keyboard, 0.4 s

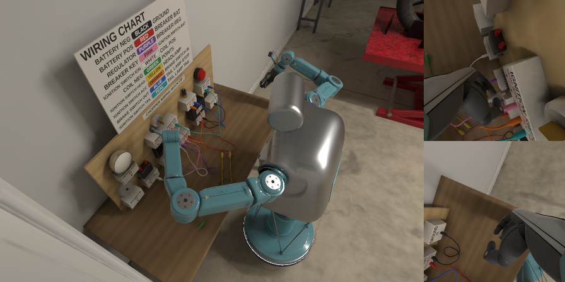R 228 960 1174, -78 41 -48, 17 87 47, 10, tips 17 29 107, 18 65 108, 7 43 74. L -257 899 725, -6 47 88, 24 -85 47, 1, tips 18 -34 106, 19 -57 108, 6 -45 64. Base. Camera 1927, -5 78 62, 100 6 0

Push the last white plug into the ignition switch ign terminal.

L> x1
